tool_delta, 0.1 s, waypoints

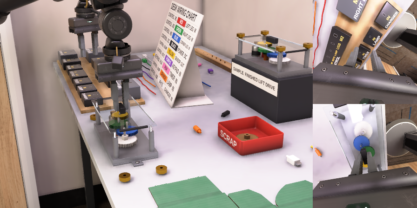R -103 366 993, 0 100 0, -95 0 -32, 13. L -240 318 1390, 0 100 0, -81 0 -59, 35. Base. Camera 1272, -1 35 94, 100 3 0

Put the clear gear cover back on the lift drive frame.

R500500504500500500494 L500500500 B500500500
